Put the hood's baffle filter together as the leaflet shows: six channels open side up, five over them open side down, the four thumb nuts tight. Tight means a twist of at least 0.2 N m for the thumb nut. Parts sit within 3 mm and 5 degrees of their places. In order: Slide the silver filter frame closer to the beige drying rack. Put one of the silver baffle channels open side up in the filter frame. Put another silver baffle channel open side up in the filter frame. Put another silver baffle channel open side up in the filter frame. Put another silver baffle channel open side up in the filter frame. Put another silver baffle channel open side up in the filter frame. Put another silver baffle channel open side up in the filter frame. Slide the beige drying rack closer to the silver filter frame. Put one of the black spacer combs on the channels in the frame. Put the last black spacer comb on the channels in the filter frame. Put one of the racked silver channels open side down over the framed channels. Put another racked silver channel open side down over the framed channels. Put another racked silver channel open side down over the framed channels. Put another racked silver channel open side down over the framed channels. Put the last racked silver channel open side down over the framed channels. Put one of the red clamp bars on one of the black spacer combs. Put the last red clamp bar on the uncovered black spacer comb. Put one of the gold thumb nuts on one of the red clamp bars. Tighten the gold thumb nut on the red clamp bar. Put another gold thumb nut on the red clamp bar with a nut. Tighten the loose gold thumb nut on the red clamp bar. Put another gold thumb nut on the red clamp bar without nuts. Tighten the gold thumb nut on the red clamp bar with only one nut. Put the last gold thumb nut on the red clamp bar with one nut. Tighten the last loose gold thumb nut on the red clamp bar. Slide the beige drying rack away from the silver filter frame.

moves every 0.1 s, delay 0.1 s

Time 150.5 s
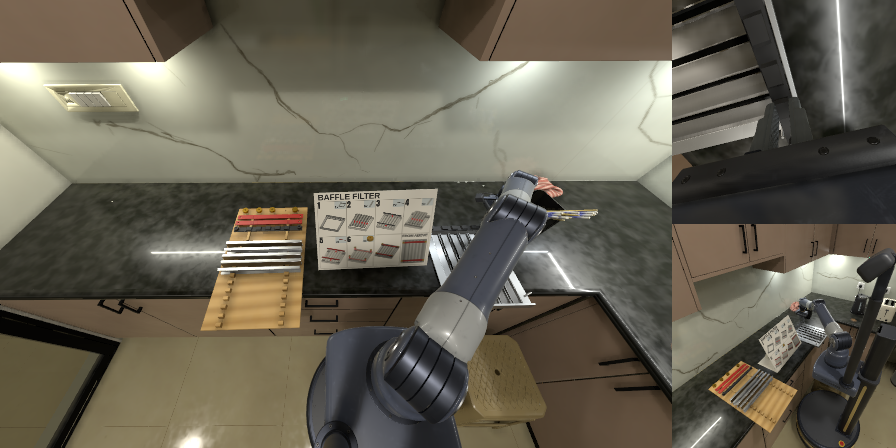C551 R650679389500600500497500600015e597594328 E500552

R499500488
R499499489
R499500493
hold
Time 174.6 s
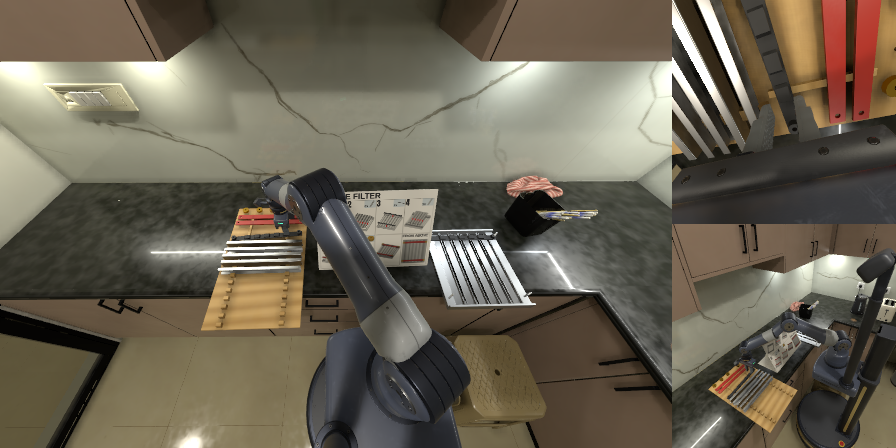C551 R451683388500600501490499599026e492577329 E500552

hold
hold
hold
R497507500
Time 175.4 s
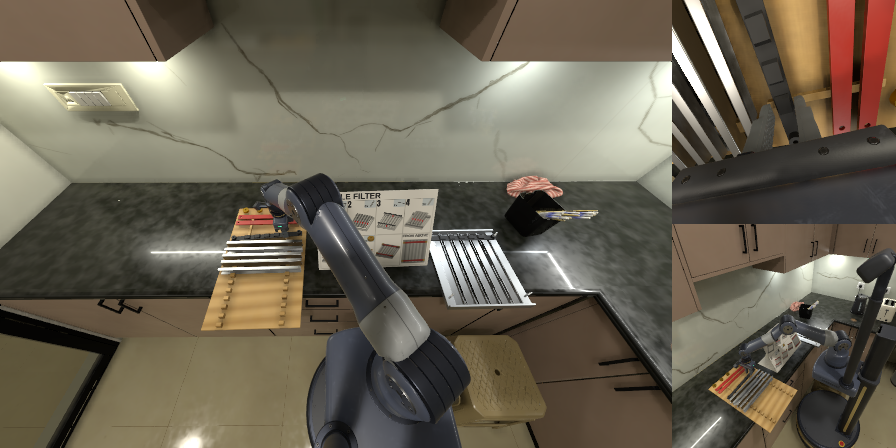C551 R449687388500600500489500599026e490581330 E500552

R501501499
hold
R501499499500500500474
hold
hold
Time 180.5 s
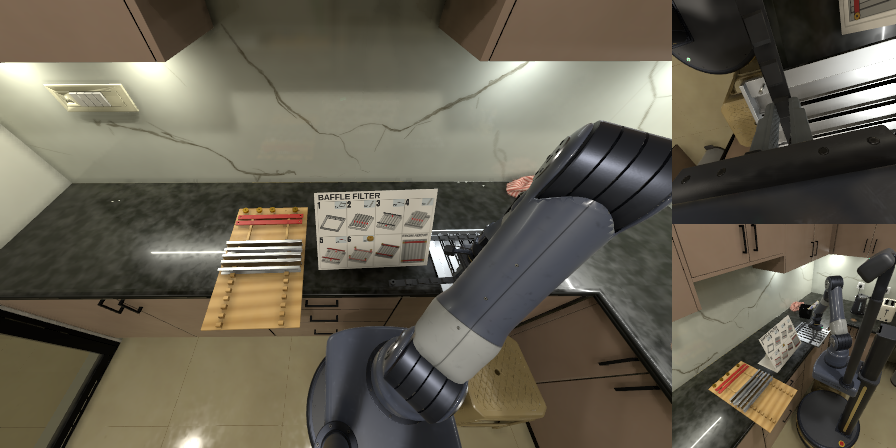C551 R601671330500600500496500600015e576540299 E500552

R556506497
R556507497500501500500
R557507497
R553507497
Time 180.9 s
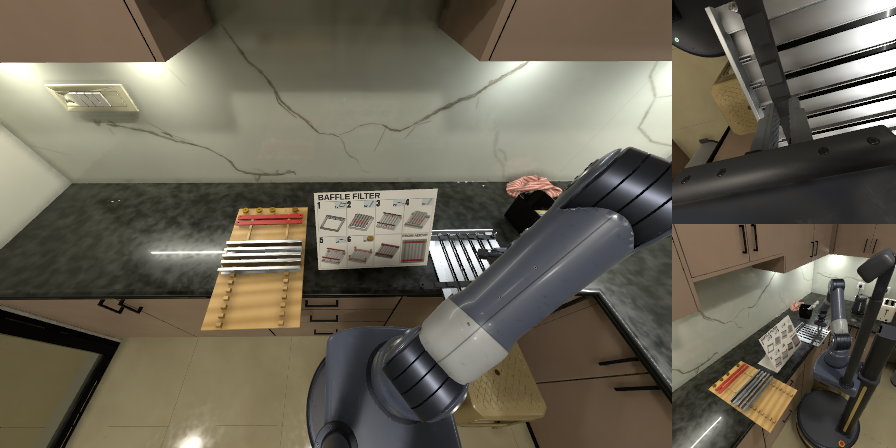C551 R629675328499600500497500600015e589548298 E500552

R548508497
R535507497
R521505498
R509502500
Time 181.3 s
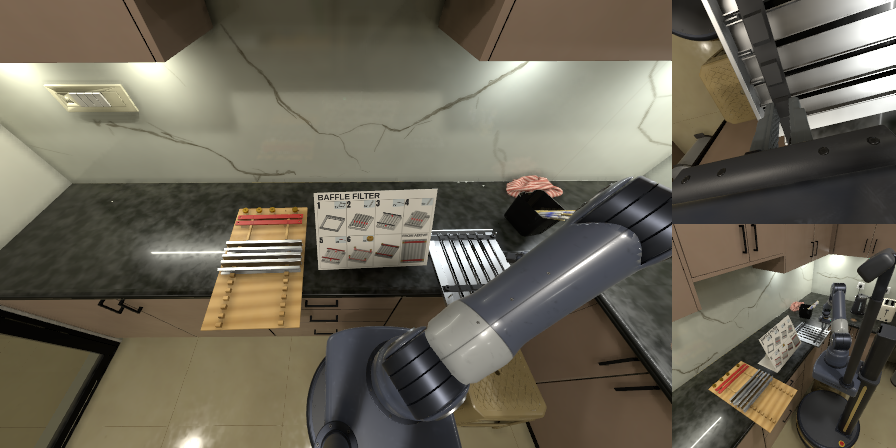C551 R648678327499600500497500600015e600557298 E500552

R502500500
hold
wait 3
R498500500
R497500501
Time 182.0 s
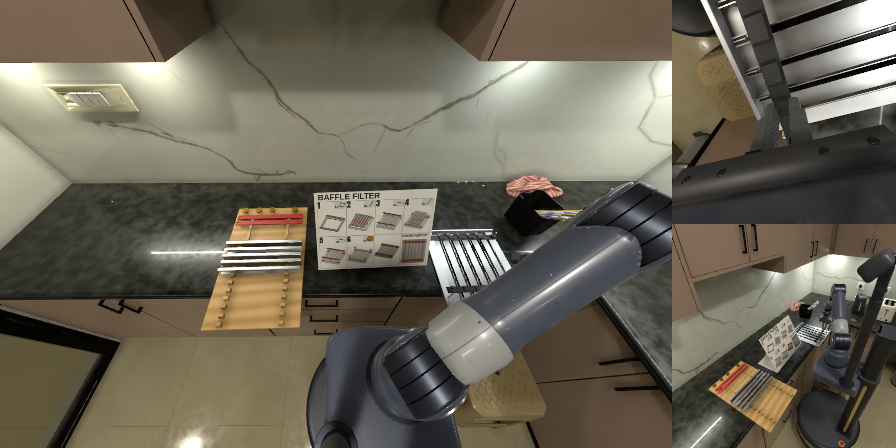C551 R652679327500600500497500600015e602559298 E500552

hold
hold
hold
R501500495
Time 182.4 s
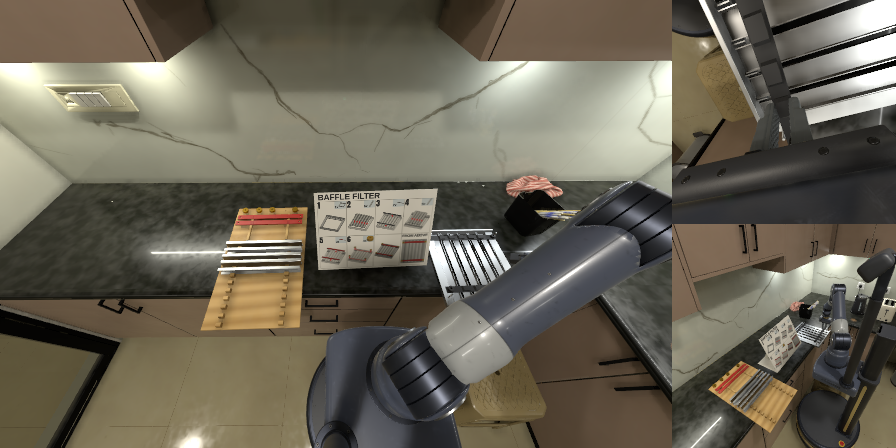C551 R651679327500600500497500600015e602559298 E500552

R502501491500501500500
R502502489
R502502490
R501501493
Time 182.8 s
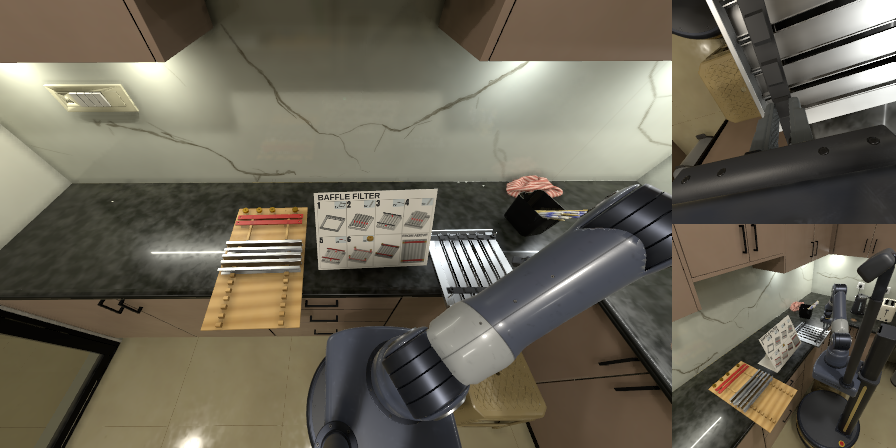C551 R652680324499600501500499600015e602559296 E500552

hold
hold
hold
R499502498
R499504498
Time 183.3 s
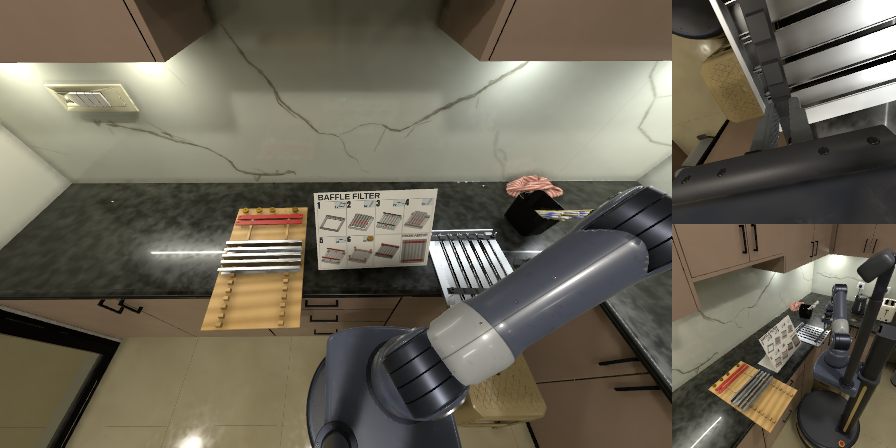C551 R652680323499600501500499600015e603559296 E500552

R500504498499495499500
R500502498
hold
R500502499500498500500
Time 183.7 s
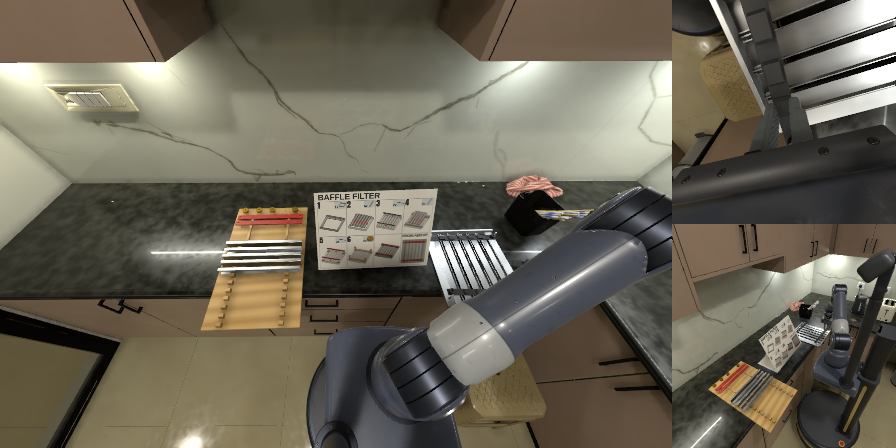C551 R653681323500600500499500600016e603559296 E500552

R500502500500499500500
R500501500499500500500
R500501500499499500500
R500501499500497500500
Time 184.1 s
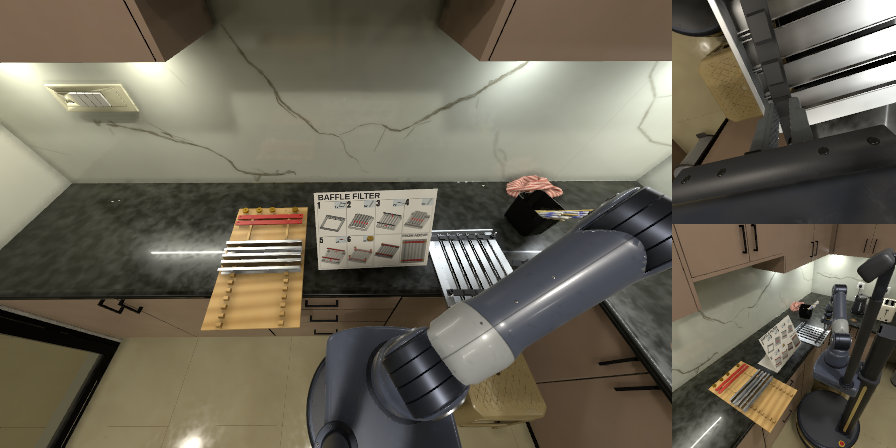C551 R653682323500600500500500600016e604560296 E500552

R499502499
R499503499
hold
R499503498
hold
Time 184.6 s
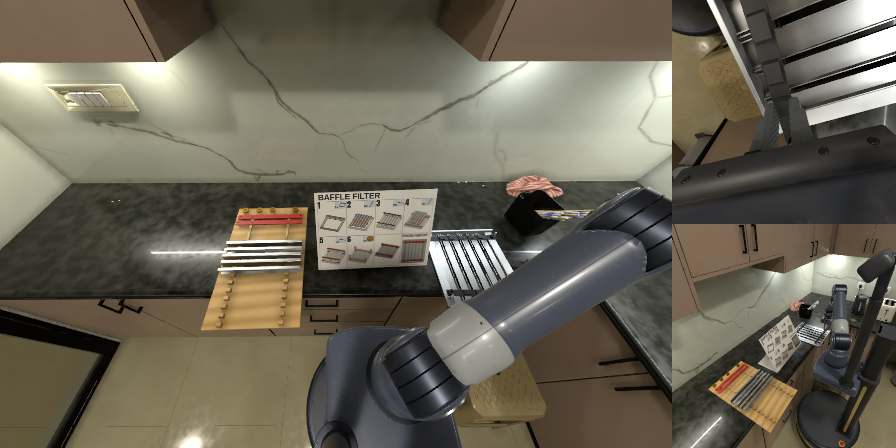C551 R653682323500600501499499600015e604560296 E500552

hold
R499505499
R499505499
R499505499
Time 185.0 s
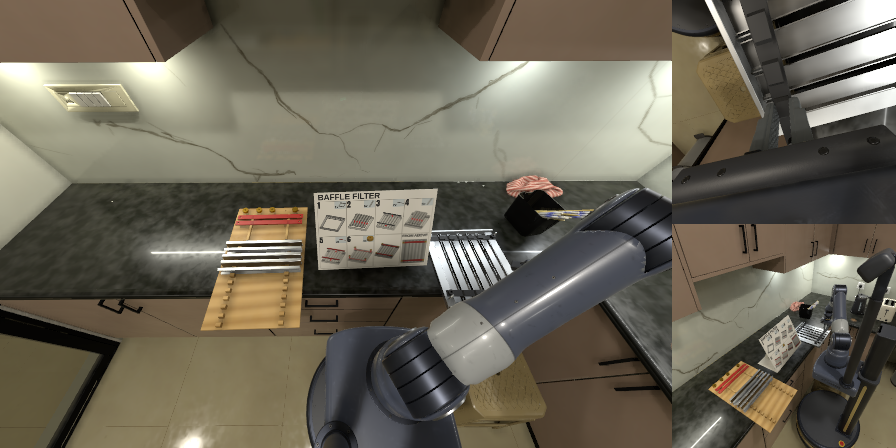C551 R653683323500600501499499600016e604560296 E500552

R499505499
R499505499
R499504499
R499503498500497500500
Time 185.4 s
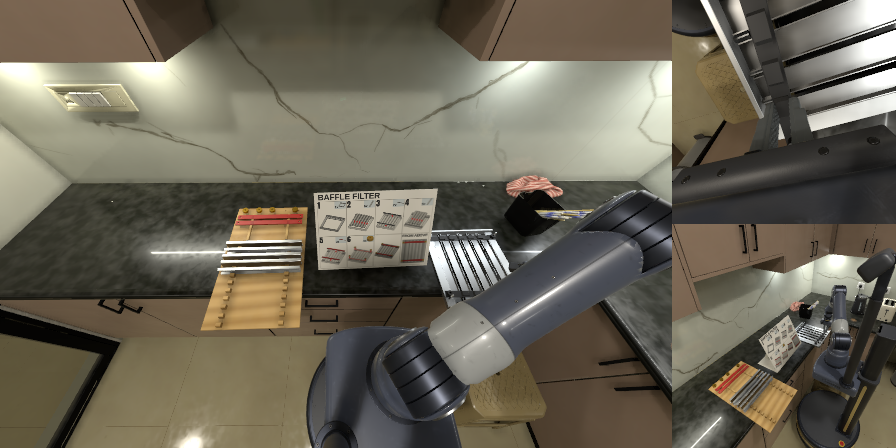C551 R653685323500600501499499600015e605562297 E500552

R499501498500496500500
R499500498499497500500
R499500499499499500500
R499500500499501500500
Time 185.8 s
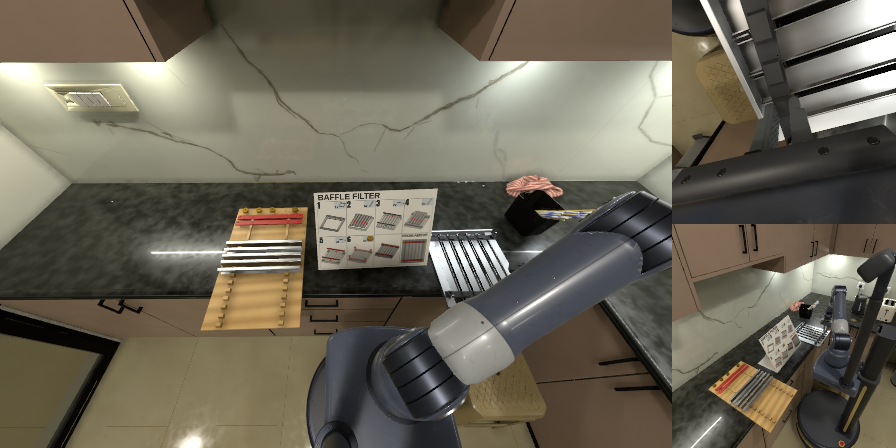C551 R653686323500600501498499600016e605562297 E500552

hold
R499500500500499500500
R499500499500498500500
R499501499
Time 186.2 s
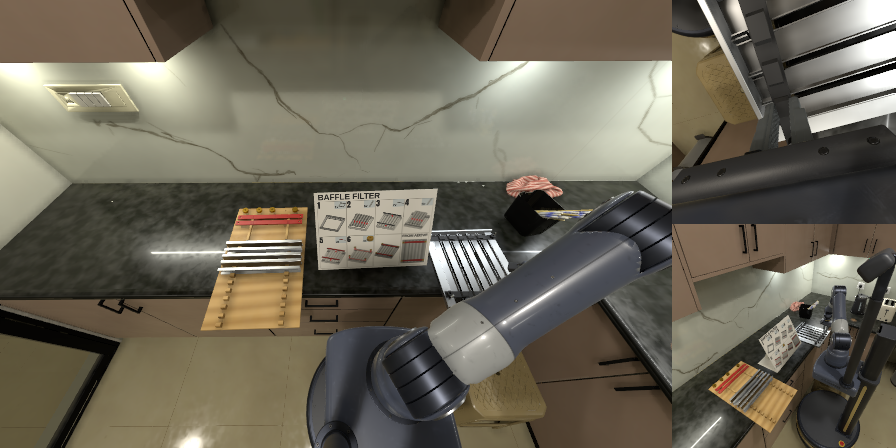C551 R653686323500600500499500600015e605562297 E500552

R499502499
hold
R500500499
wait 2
R500502499
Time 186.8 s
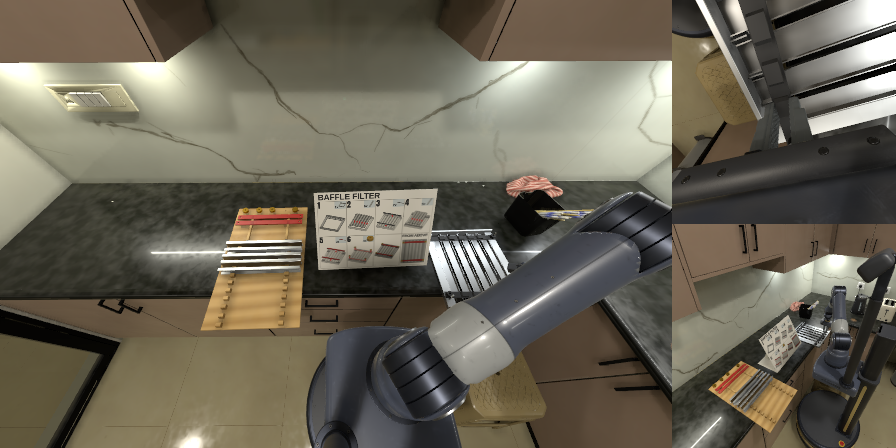C551 R653687323499600500499500600015e606563297 E500552

R500505499
R500507499
R500506499500498499514
R500504498500498499508
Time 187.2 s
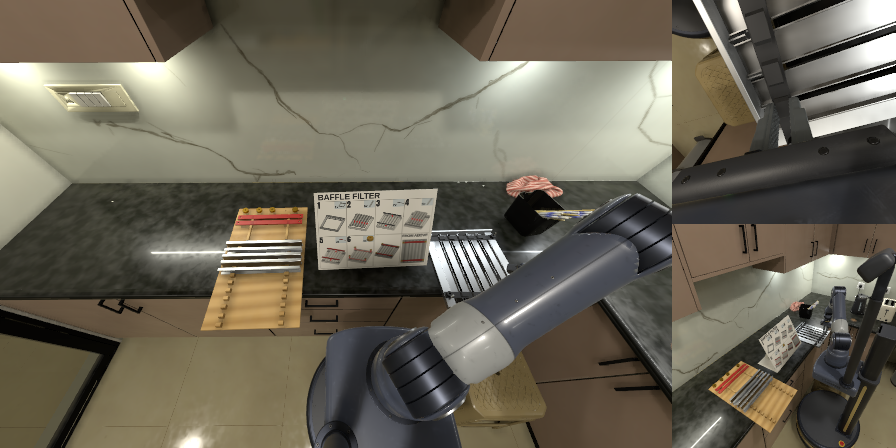C551 R653689323499600500499500600015e606565298 E500552

R499501499
hold
R499498500
R500493500500500499500
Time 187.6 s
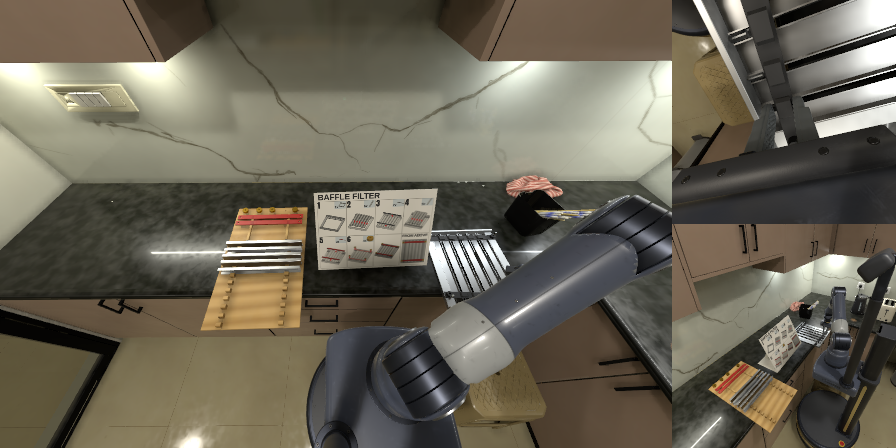C551 R653690323499600500497500600023e607565298 E500552

R500486499
R499478500
R499474500
R499478500
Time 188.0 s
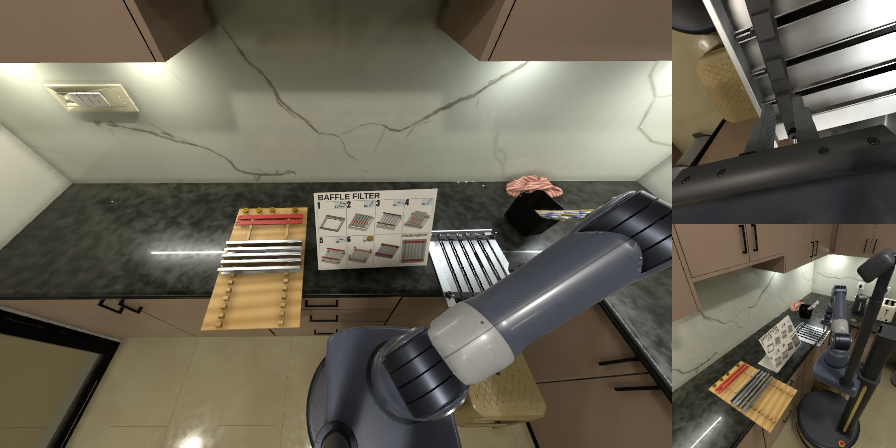C551 R653685323500600500497500600023e604561297 E500552

R499487499
R499494500
hold
R500499500
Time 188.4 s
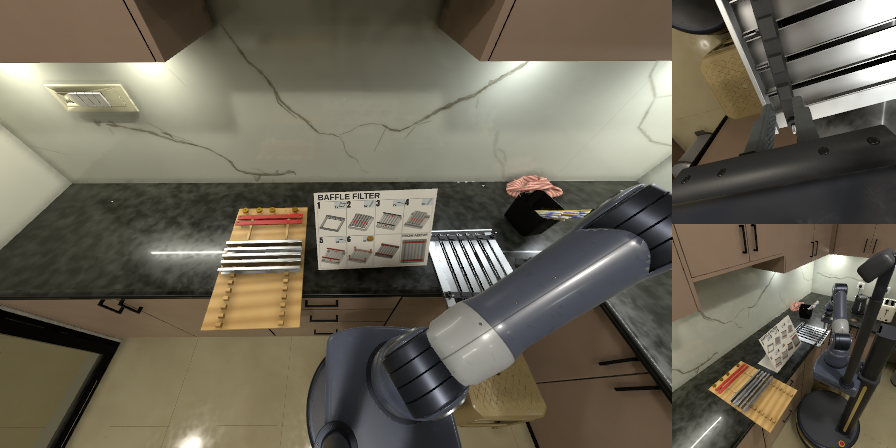C551 R653678323500600500497500600023e602557295 E500552

hold
hold
hold
R499505500500501500500
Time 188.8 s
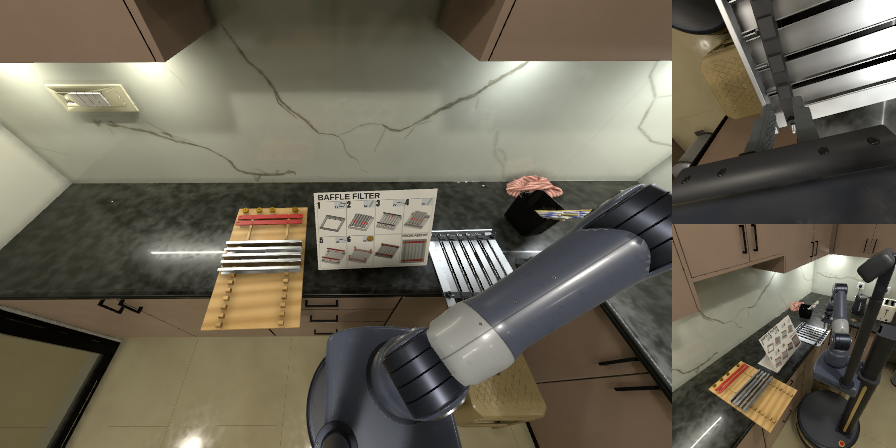C551 R653678323500600500497500600023e602557295 E500552

R499512500500502500500
R499519500500502500500
R499523501500503500500
R498521501
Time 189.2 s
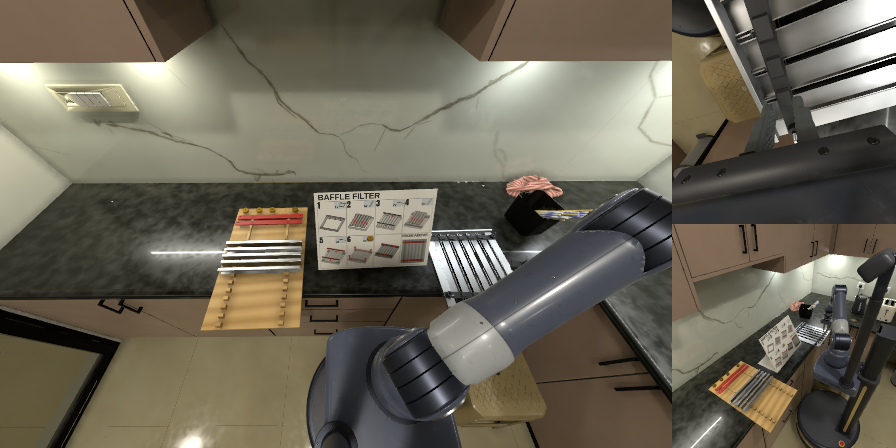C551 R653684323500600500500500600023e604560296 E500552

R499515500
R499507499
hold
hold
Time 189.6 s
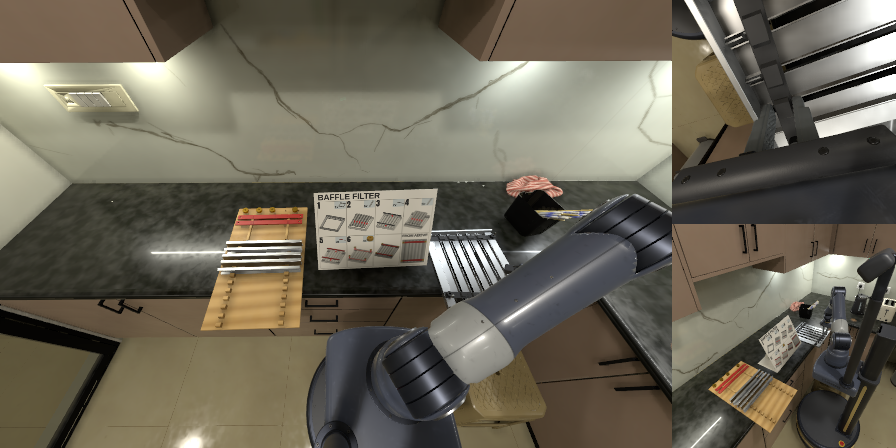C551 R652690323500600500502500600023e606565298 E500552

R499500500500500500477
hold
hold
hold
R500497500
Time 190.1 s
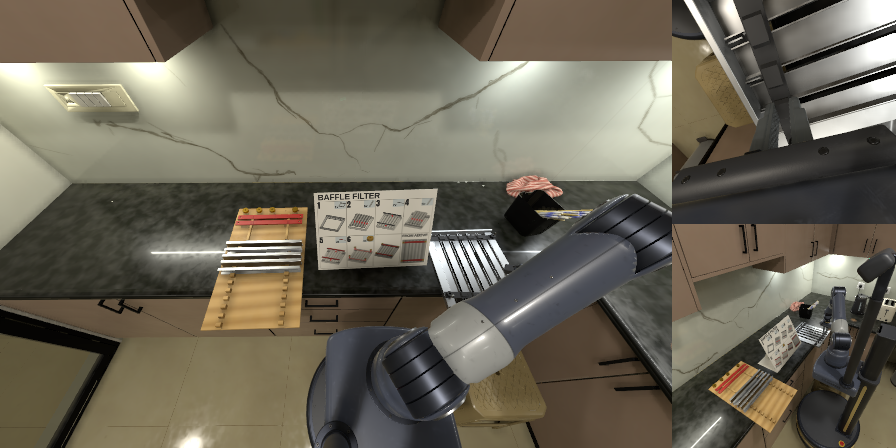C551 R652690323500600500502500600015e606565298 E500552

R500489499
R500479499
R500475500
R500476502
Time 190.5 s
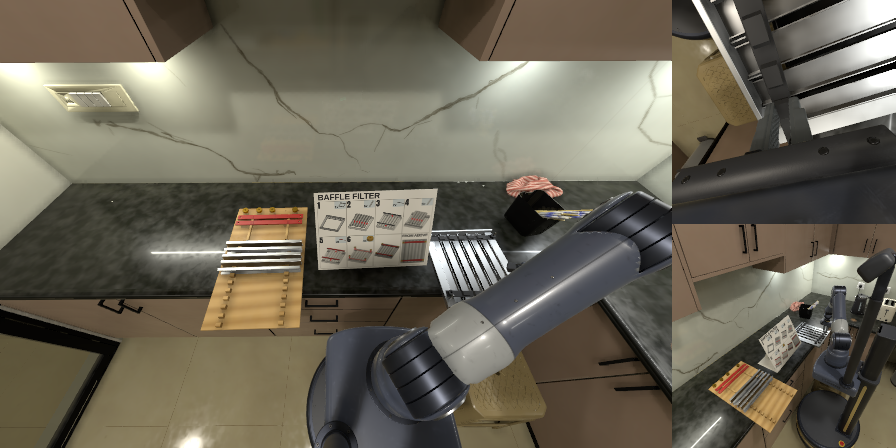C551 R652686323500600500502500600015e605562297 E500552

R500481508500497500500
R499487513500495500500
R498494510500496500500
hold
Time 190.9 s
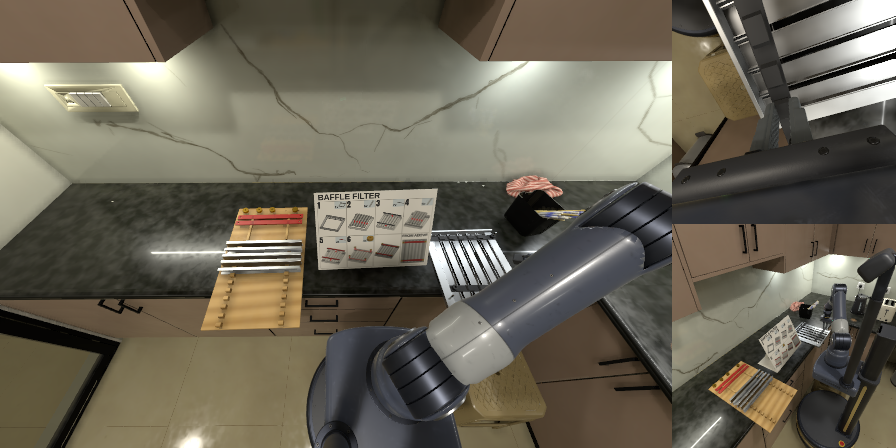C551 R653678326500600500499500600015e602558297 E500552

hold
hold
hold
R499501492
R499502486
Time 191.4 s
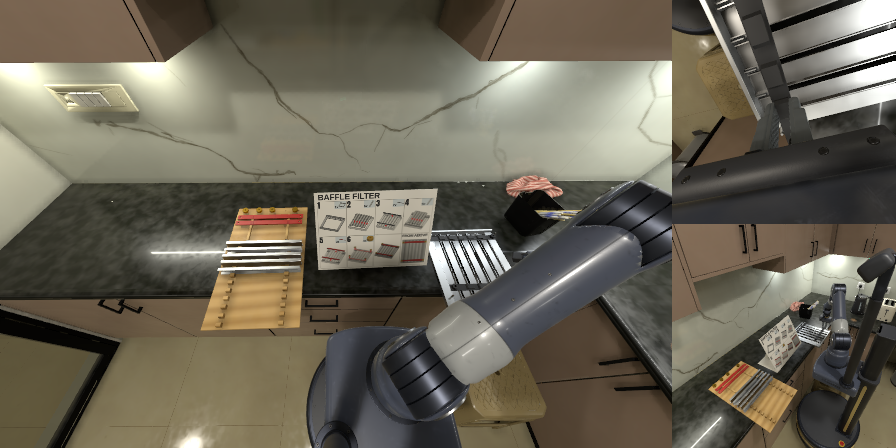C551 R652677327500600500496500600015e601558297 E500552

R499505488
R499507493
hold
R499501499
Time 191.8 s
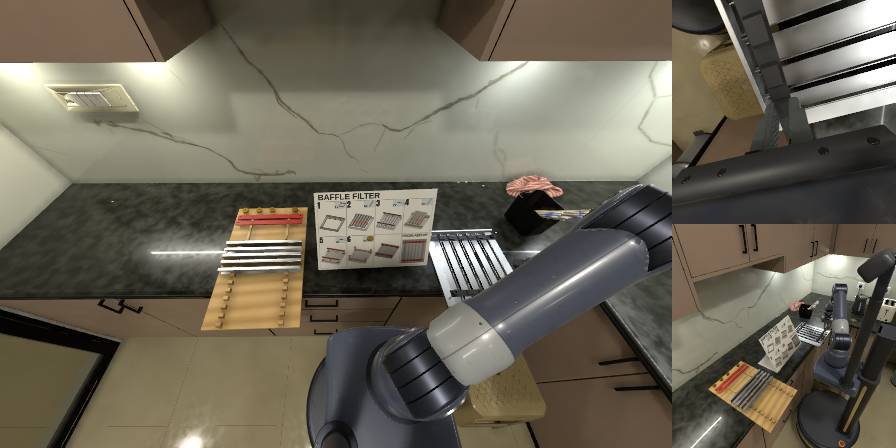C551 R652680323500600500496500600015e602558296 E500552

hold
hold
R499502500
R499504500
R499503499500499500500
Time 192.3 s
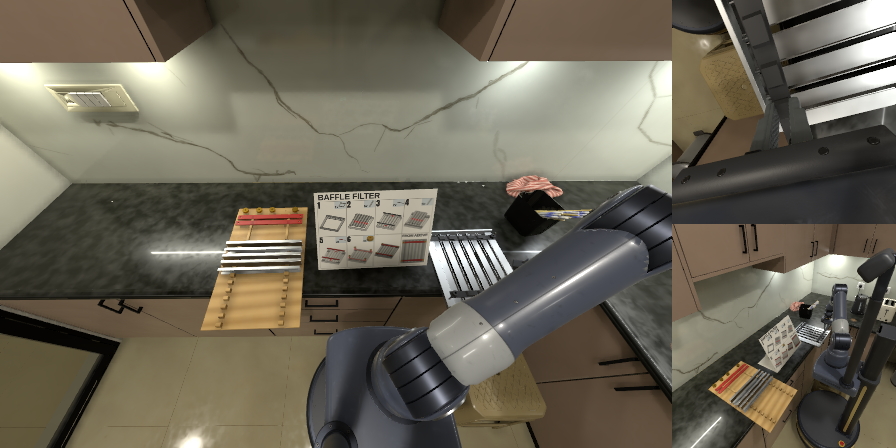C551 R652680323500600500496500600015e603559296 E500552

R500501499
hold
R499500500500501500500
R499500501500502500500
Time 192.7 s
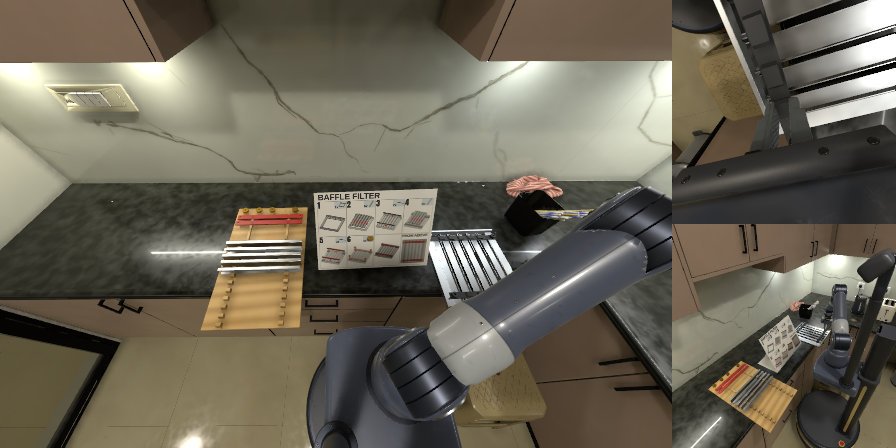C551 R652682322500600500496500600015e603559296 E500552

R499499501500502500500
R499499500500501500500
R499500499501500500500
R499502499
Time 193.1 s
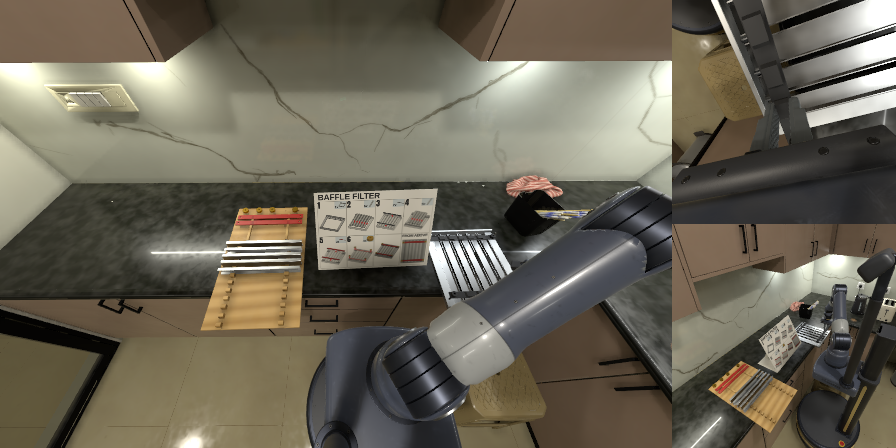C551 R652682323500600500497500600015e603559296 E500552

R499502499500500500500
R499502500
hold
hold
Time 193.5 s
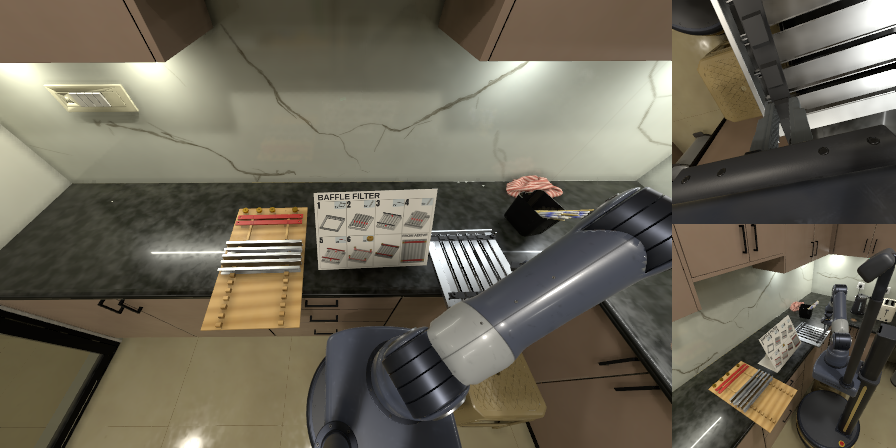C551 R652683322500600500497500600015e603560296 E500552

hold
R500501499
R500503499
R500504499
R500505499
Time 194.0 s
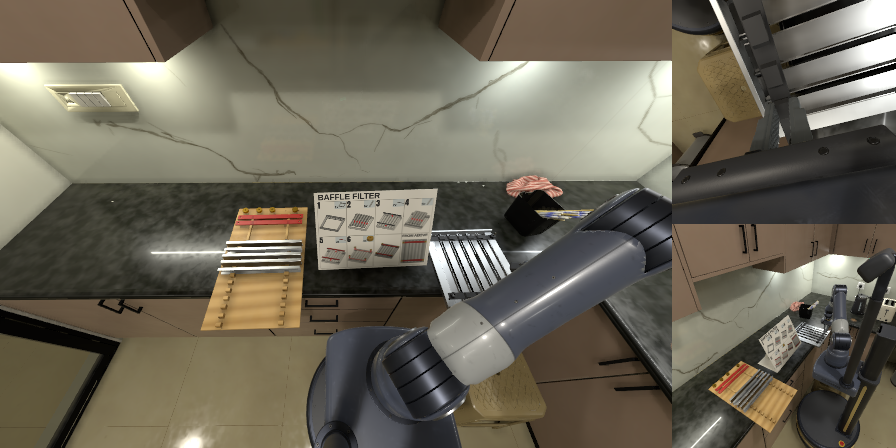C551 R652683322500600500497500600015e604560296 E500552

R500504499
R499503500
R499502499500499500500
R499500499500498500500
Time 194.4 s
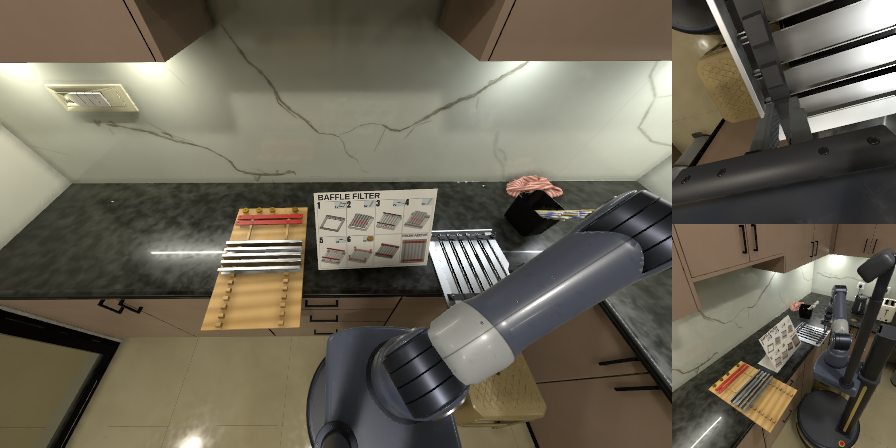C551 R652686322500600500497500600015e605562297 E500552

R499499499500499500500
R499499500500501500500
R499499501500502500500
R499499501500502500500
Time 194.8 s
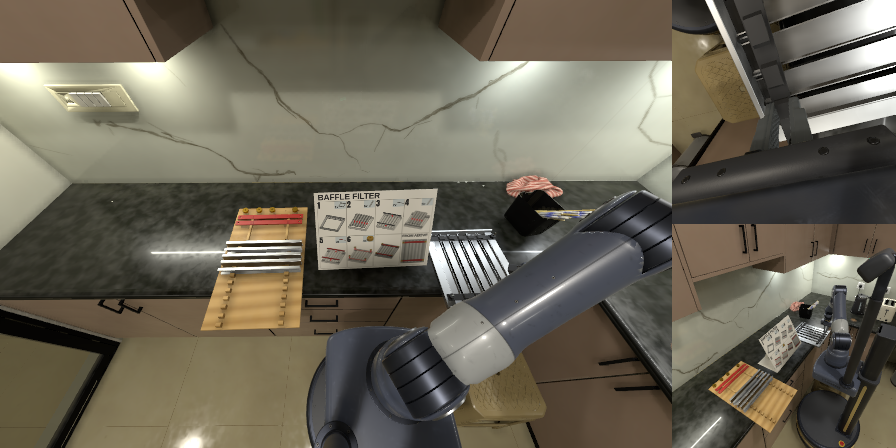C551 R652686322500600500497500600015e605562297 E500552

R499500500500501500500
R499500500500500500500
R500501500
R500502500
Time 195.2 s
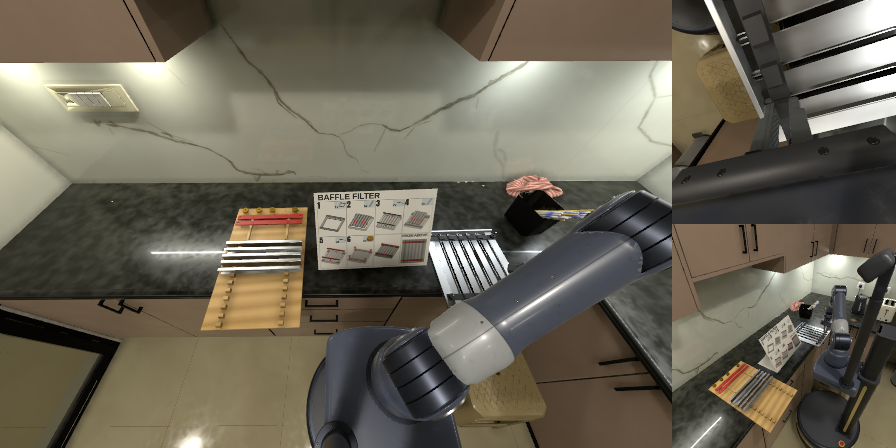C551 R652686322500600500497500600015e605562297 E500552

hold
hold
hold
R499502500
R499505500
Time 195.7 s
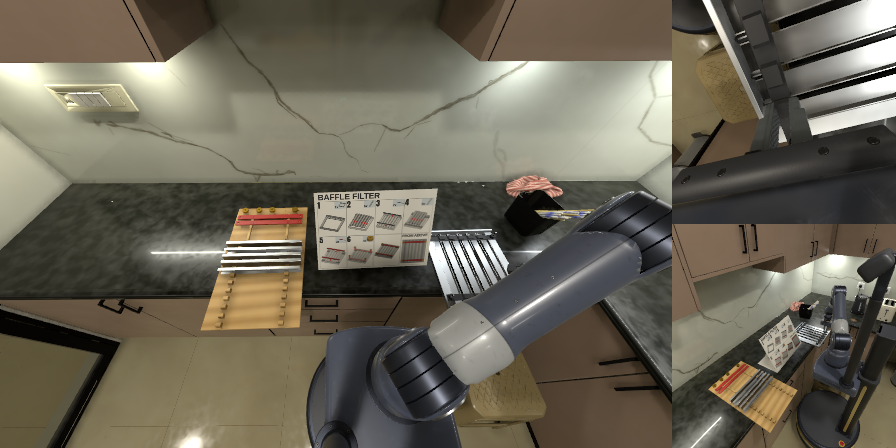C551 R652687323500600500497500600015e605563297 E500552

R500507499
R500507499500500500515
R499504499500500500508
hold
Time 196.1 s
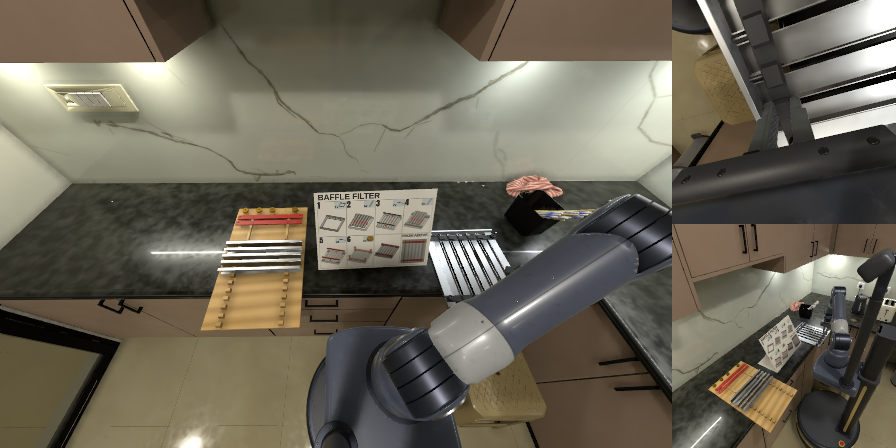C551 R652690322500600500497500600021e606564298 E500552

hold
R499498500
R500492500
R500485500
R499477499
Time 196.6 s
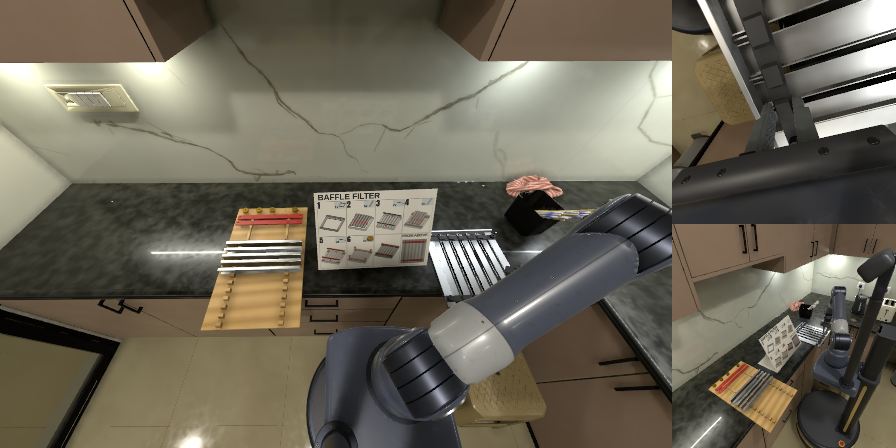C551 R652689322500600500497500600023e606564297 E500552

R498473498
R498478499
R499486500
hold
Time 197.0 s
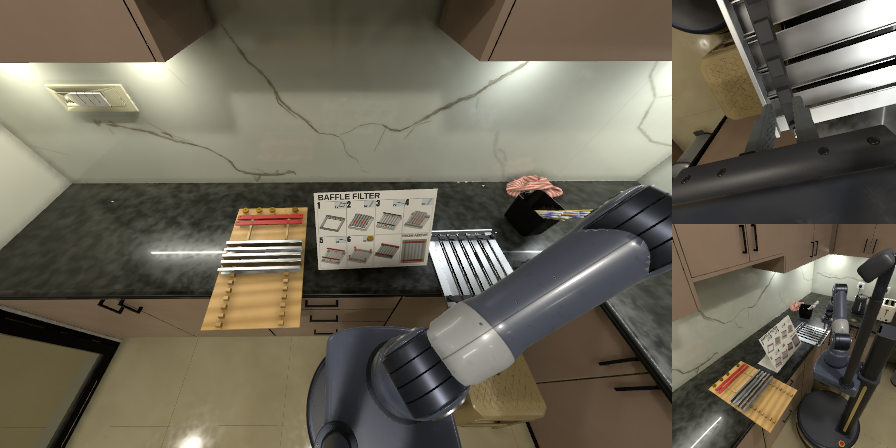C551 R652679322500600500497500600023e602558295 E500552

R500498500
hold
hold
R489497501500500500496
R476494503
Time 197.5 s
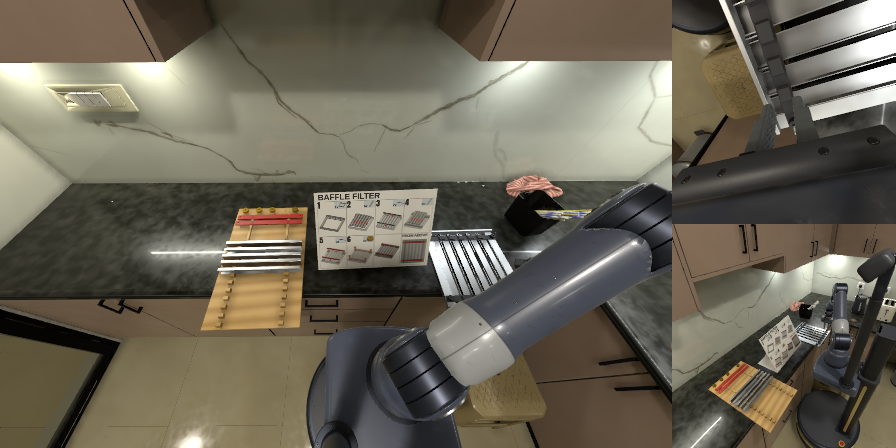C551 R652678322500600500497500600023e602557295 E500552

R460492504
R448491505
R444491506
R444491507
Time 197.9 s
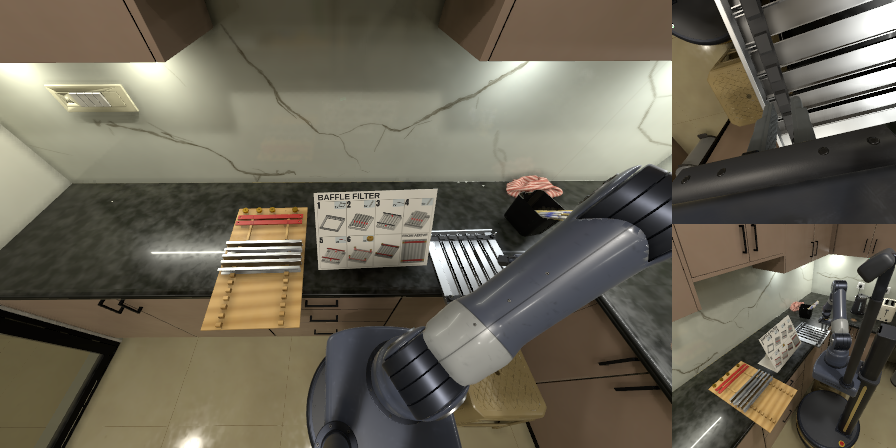C551 R636675324500600500497500600019e593549296 E500552

R443493507
R444494508
R445495508
R447495508
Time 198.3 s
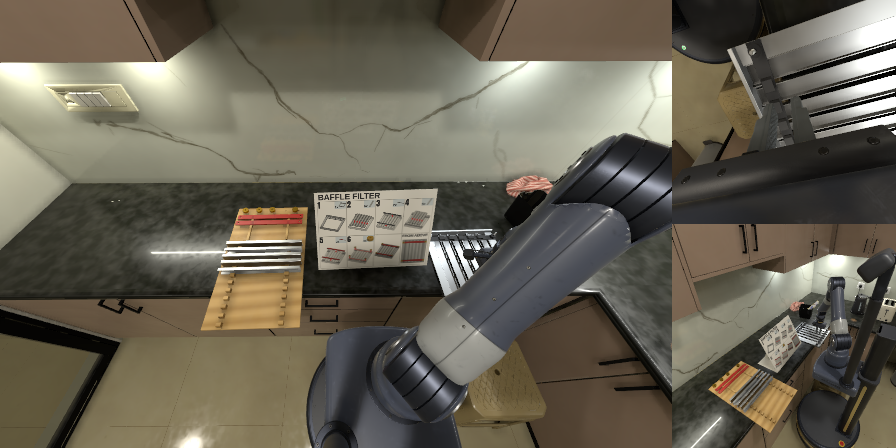C551 R612672327500600500497500600019e579541298 E500552

R447496508
R446496507
R445497507
R444497507
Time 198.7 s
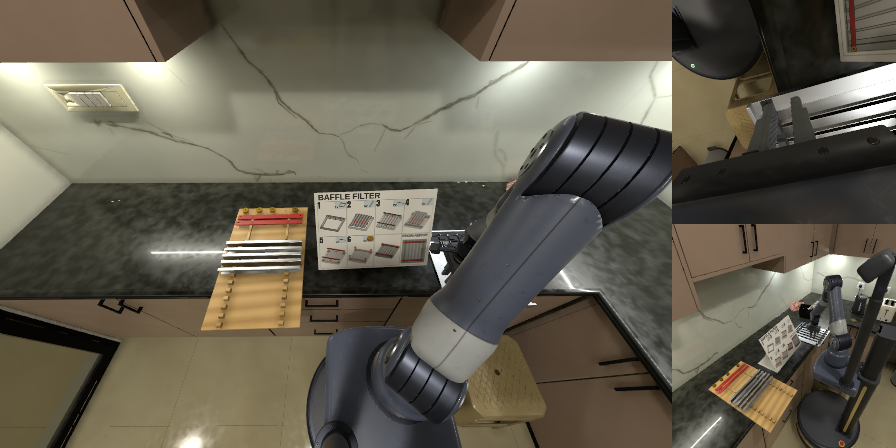C551 R588670331501600500497500600019e566536299 E500552

R443498508
R443498508
R444498507
R445498507
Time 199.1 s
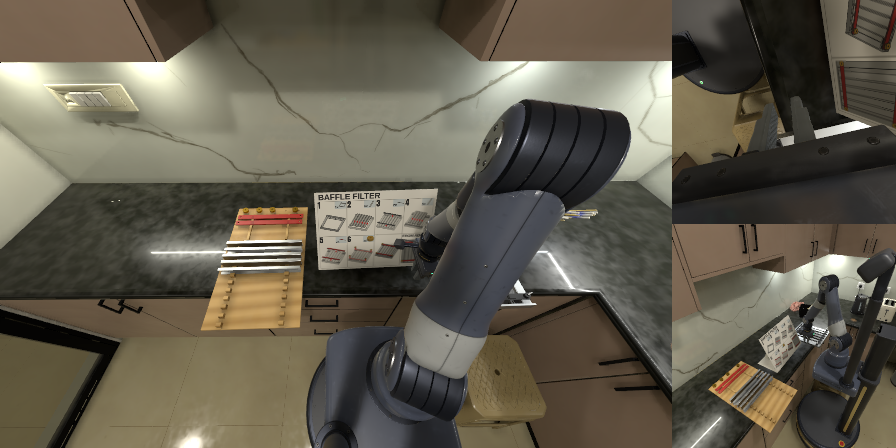C551 R564669334501600500497500600019e553533301 E500552

R445498508
R445499509
R446499508
R445500507
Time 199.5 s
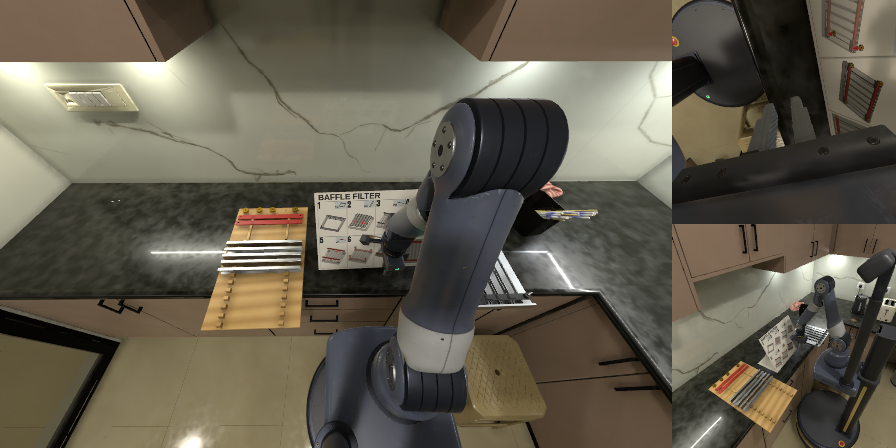C551 R540668337501600500497500600019e539533302 E500552

R444501507
R444502507
R444502507
R446502507
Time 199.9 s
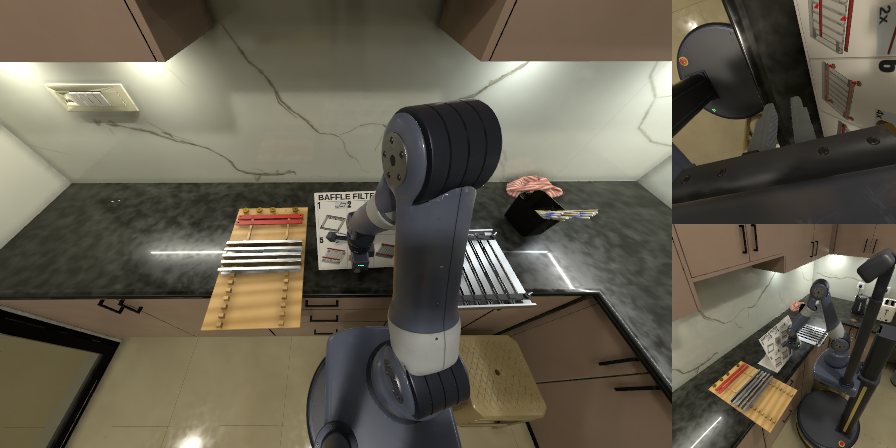C551 R515669340501600500497500600019e526534303 E500552

R445503508
R445504509
R445505508
R445507508
